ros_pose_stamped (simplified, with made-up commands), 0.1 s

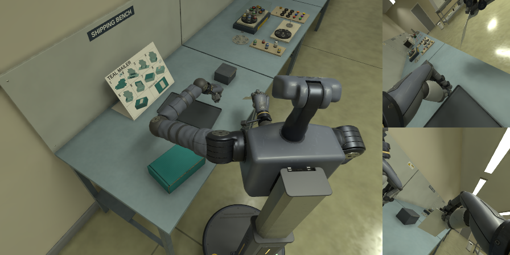R 514 -14 221, 87 1 -50, 50 0 87, 0, tips 15 44 122, 21 53 125, 4 53 124, -12 45 120, -27 51 109. L 586 165 132, 9 -9 -99, -65 75 -12, 0, tips 14 -39 124, 21 -48 125, 4 -49 125, -13 -51 122, -28 -53 110. Base. Camera -444 341 1152, 63 -2 -77, -3 -100 -1
right_pose: {position: {x: 0.5138, y: -0.0140, z: 0.2207}, orientation: {x: 0.611, y: 0.614, z: 0.357, w: 0.350}}
right_gripper: {position: 0.0000}
right_thumb: {thumb_x: 0.0152, thumb_y: 0.0438, thumb_z: 0.1225}
right_index: {index_x: 0.0212, index_y: 0.0526, index_z: 0.1252}
right_middle: {middle_x: 0.0038, middle_y: 0.0531, middle_z: 0.1241}
right_ring: {ring_x: -0.0121, ring_y: 0.0452, ring_z: 0.1200}
right_little: {little_x: -0.0274, little_y: 0.0508, little_z: 0.1095}
left_pose: {position: {x: 0.5863, y: 0.1651, z: 0.1320}, orientation: {x: -0.351, y: 0.934, z: -0.055, w: 0.026}}
left_gripper: {position: 0.0000}
left_thumb: {thumb_x: 0.0138, thumb_y: -0.0388, thumb_z: 0.1242}
left_index: {index_x: 0.0215, index_y: -0.0480, index_z: 0.1248}
left_middle: {middle_x: 0.0042, middle_y: -0.0495, middle_z: 0.1250}
left_ring: {ring_x: -0.0129, ring_y: -0.0506, ring_z: 0.1215}
left_little: {little_x: -0.0277, little_y: -0.0534, little_z: 0.1096}
base: {forward: 0.0000, left: 0.0000, turn_left: 0.000}

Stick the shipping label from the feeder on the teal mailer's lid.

right_pose: {position: {x: 0.5137, y: -0.0137, z: 0.2207}, orientation: {x: 0.611, y: 0.614, z: 0.357, w: 0.350}}
right_thumb: {thumb_x: 0.0192, thumb_y: 0.0702, thumb_z: 0.1092}
right_index: {index_x: 0.0189, index_y: 0.0297, index_z: 0.1131}
right_middle: {middle_x: 0.0048, middle_y: 0.0401, middle_z: 0.1161}
right_ring: {ring_x: -0.0121, ring_y: 0.0462, ring_z: 0.1200}
right_little: {little_x: -0.0275, little_y: 0.0516, little_z: 0.1095}
left_pose: {position: {x: 0.5863, y: 0.1655, z: 0.1319}, orientation: {x: -0.351, y: 0.934, z: -0.056, w: 0.026}}
left_thumb: {thumb_x: 0.0143, thumb_y: -0.0427, thumb_z: 0.1231}
left_index: {index_x: 0.0222, index_y: -0.0501, index_z: 0.1248}
left_middle: {middle_x: 0.0042, middle_y: -0.0494, middle_z: 0.1245}
left_ring: {ring_x: -0.0128, ring_y: -0.0514, ring_z: 0.1215}
left_little: {little_x: -0.0277, little_y: -0.0533, little_z: 0.1096}
base: {forward: -0.0559, left: 0.0000, turn_left: 0.001}
